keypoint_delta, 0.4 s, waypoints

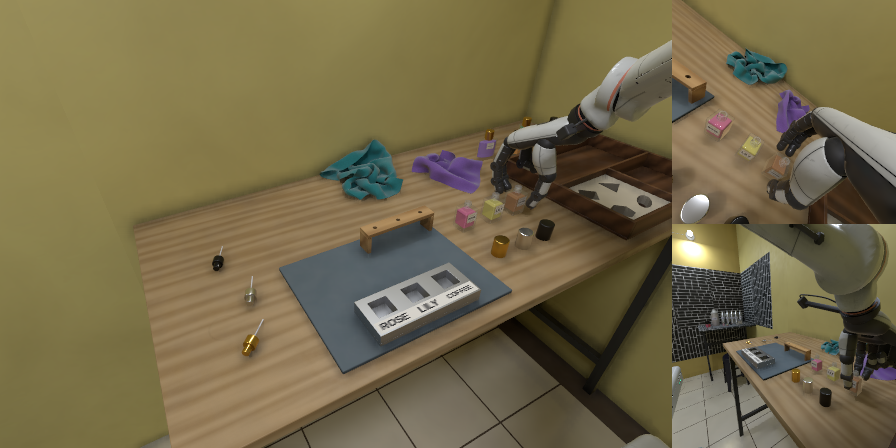R 392 463 759, -1 100 0, -47 0 88, 55, tips 21 28 177, 34 105 178, 9 105 178, -14 57 94, -30 56 85. Camera 513, -2 58 82, 100 3 0

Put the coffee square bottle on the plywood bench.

R501469500506499488493499512t500492500i500509500m499509500r500500500l501500500
